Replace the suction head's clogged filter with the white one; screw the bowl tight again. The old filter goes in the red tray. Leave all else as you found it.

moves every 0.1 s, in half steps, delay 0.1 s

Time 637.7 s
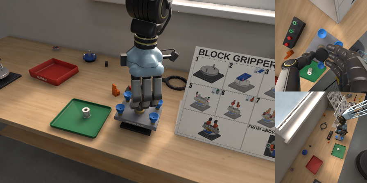C538 R507588357500600500533500406039t500469675i530525677m500531678r470525677e465444278

R500498500500398500500i500499500m500490498r500498500
R503498500500398500500i500499500m500489498
R501498502501398502500m500488498
R501498502501396502500
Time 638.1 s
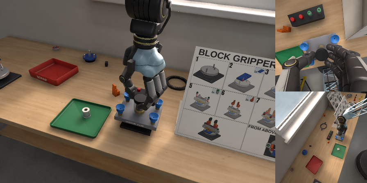C538 R507587357500600499587499451038t500470676i530524677m500532679r470523677e472443275

R501498502501398502500
R501498502502398499500
R501498504502398499500
R501498504501396502500
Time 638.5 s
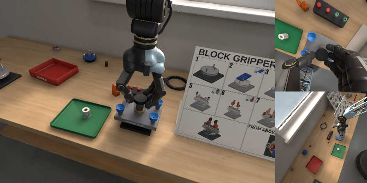C538 R507587356500600500598500519038t500470676i530524677m500532679r470522677e479442273

R501498504501396502500
R499498506501398502500t500511497i500499500m500488497r500499500
R498498504500398500500
R496498505500398500500
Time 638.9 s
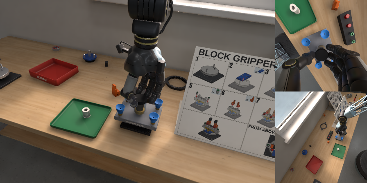C538 R507587356500600500561500579038t500470676i530524677m500531679r470522677e487442270

R496498505500398500500e545506487
R496498505501398502500
R496498505501396502500
R495498504501396502500
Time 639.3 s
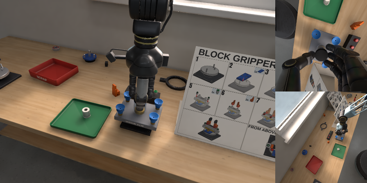C538 R508587356500600500495500600038t500469676i530523677m500531679r470521677e495443268

R494498505500396500500
R494498505500398500500
R492498503500398500500
R492498503501398502500
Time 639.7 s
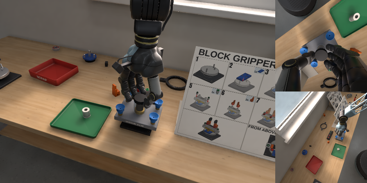C538 R508587356500600500431501572038t500469676i530523677m500531679r470521677e503445266

R494498502501398502500
R494498502500398500500
R494498502500396500500
R494498502500396500500
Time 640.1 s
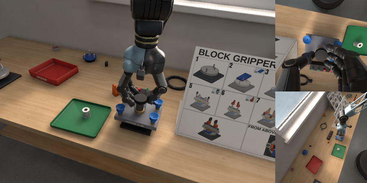C538 R508587356500600500400500510038t500469676i530523677m500530679r470521677e512448264

R493498500501398502500
R493498500500398500500e553526488
R494498502500398500500
R494498502500396500500
